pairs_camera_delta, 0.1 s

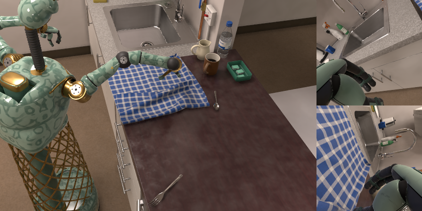R 98 -164 1665, 38 50 78, -20 -78 59, 36, tips 13 15 104, 18 64 105, 3 64 105. L -538 -326 1763, -6 69 72, -62 54 -57, 22, tips 13 -22 105, 18 -57 106, 4 -57 106. Camera 1173, 5 -69 -72

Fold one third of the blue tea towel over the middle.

R: position x=-35 y=-15 z=-6 rotation rx=-2.5 ry=-4.0 rz=+6.4 grip=-1 thumb thumb_x=+0 thumb_y=+0 thumb_z=+0 index index_x=+0 index_y=+0 index_z=+0 middle middle_x=+0 middle_y=+0 middle_z=+0 | L: position x=-1 y=+0 z=+0 rotation rx=+0.0 ry=+0.1 rz=+0.0 grip=+1 thumb thumb_x=+0 thumb_y=+0 thumb_z=+0 middle middle_x=+0 middle_y=+1 middle_z=-1
